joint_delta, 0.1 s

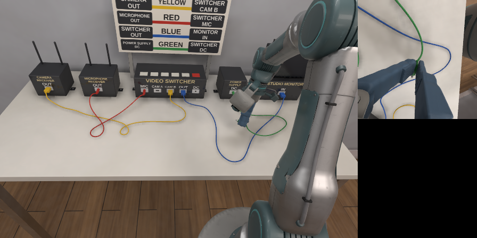R joints -11 22 109 6 63 -70, 461 107 68, -24 5 -97, -94 22 25, 6. Torso joints 34. Base. Camera -204 184 637, 71 19 -68, 31 -95 5

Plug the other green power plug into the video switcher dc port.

R480493506514473586494 B500500500
